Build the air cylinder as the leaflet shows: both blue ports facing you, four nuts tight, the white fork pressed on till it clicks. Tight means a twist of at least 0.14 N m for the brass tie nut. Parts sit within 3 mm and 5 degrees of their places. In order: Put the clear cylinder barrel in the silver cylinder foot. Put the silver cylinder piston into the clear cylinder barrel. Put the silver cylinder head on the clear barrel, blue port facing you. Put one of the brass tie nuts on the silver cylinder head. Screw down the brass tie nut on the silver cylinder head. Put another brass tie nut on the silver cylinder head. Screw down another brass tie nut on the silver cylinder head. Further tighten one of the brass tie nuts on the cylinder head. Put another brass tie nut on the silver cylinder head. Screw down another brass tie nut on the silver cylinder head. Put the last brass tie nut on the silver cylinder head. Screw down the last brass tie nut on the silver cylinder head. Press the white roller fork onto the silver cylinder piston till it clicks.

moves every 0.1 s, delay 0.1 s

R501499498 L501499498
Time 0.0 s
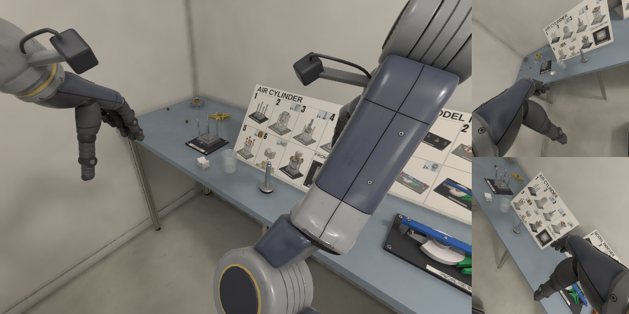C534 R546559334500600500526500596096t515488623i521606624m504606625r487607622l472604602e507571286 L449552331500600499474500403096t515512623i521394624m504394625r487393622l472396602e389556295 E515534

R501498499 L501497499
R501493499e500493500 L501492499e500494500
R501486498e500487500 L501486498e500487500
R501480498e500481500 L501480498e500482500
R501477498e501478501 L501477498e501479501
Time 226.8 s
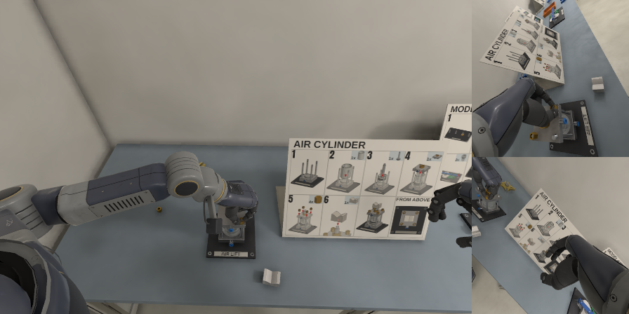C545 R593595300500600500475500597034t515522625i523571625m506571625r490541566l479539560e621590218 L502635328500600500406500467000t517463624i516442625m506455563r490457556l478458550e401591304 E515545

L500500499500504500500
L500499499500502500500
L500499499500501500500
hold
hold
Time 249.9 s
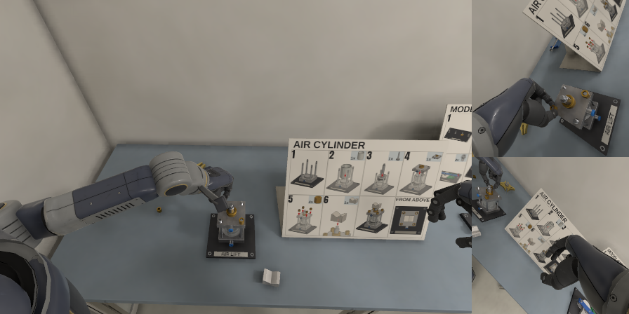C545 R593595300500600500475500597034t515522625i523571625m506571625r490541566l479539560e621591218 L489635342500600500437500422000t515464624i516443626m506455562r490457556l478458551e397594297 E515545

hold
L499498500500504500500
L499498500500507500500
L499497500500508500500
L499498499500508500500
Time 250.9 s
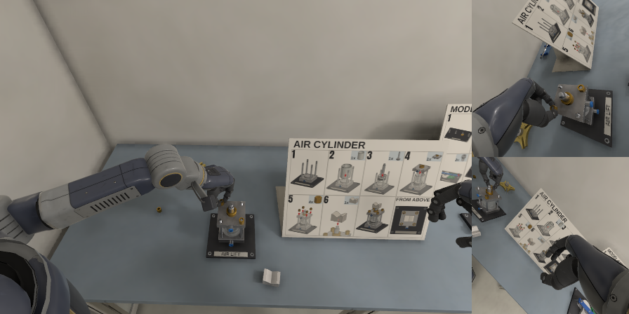C545 R593595300500600500475500597034t515522625i523571625m506571625r490541566l479539560e621591218 L489635342500600500422500437000t515464624i516443626m506455562r490457556l478458551e395591297 E515545

hold
hold
L499498499500504500500
L499498499500507500500e498492503
L499498500500508500500
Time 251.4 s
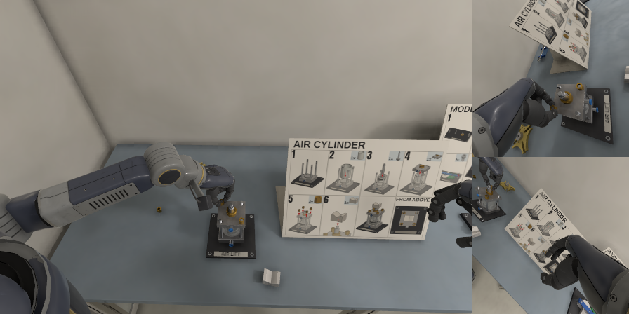C545 R593595300500600500475500597034t515522625i523571625m506571625r490541566l479539560e621591218 L489635342500600500418500442000t515464624i516443626m506455562r490457556l478458551e395590297 E515545

L499497500500508500500
L499497499500508500500
L499498499500508500500
L499498500500509500500
L499497500500508500500
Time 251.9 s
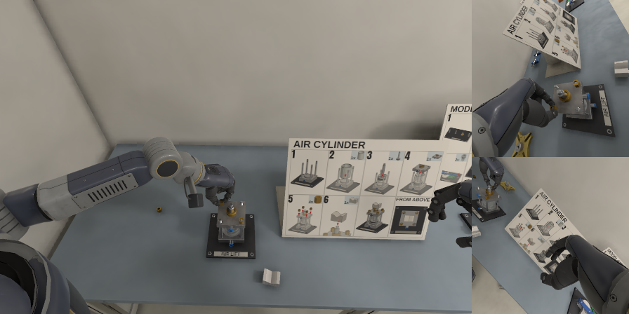C545 R593595300500600500475500597034t515522625i523571625m506571625r490541566l479539560e621590218 L489635342500600500411500455000t515464624i516443626m506455562r490457556l478458551e395587298 E515545

hold
L499498499501502500500
hold
L499497499500500500500
hold
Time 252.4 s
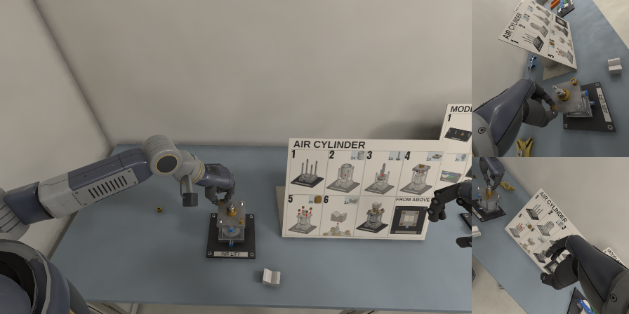C545 R593595300500600500475500597034t515522625i523571625m506571625r490541566l479539560e621590218 L489635342500600500408500462000t515464624i516443626m506455562r490457556l478458551e395587298 E515545

hold
L499498499500503500500t504466483
L499498499500507500500
L499498499500508500500
L499498499500508500500e502496504
L499498499500509500500
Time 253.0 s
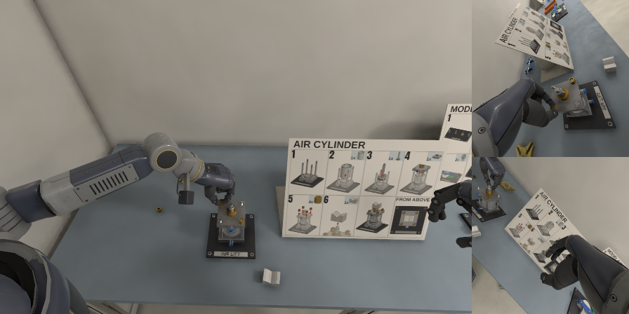C545 R593595300500600500475500597034t515522625i523571625m506571625r490541566l479539560e621591218 L489635342500600500405500470000t516464624i516443626m506455562r490457556l478458551e395587299 E515545

L499498499500509500500
L499498499500508500500
L499498499500507500500
L499498499500505500500
hold
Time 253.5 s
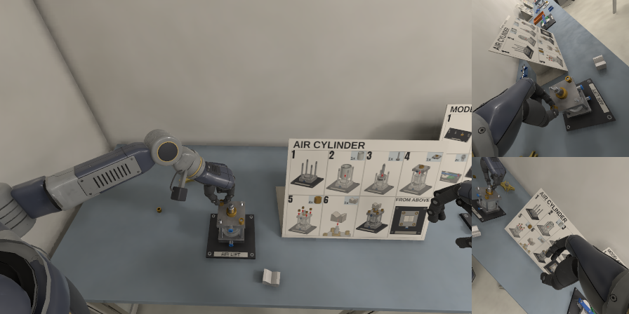C545 R593595300500600500475500597034t515522625i523571625m506571625r490541566l479539560e621591218 L489636342500600500401500485000t517464624i516443626m506455562r490457556l478458551e396587301 E515545

hold
Lt500474488i505528486
Lt500491497i502510497
Lt500501500i500499500
Lt500502500i500498500
L499498498t500503500i499497500
Lt500504500i499497500
Lt499506500i499494499m500501505r500500503l501502503
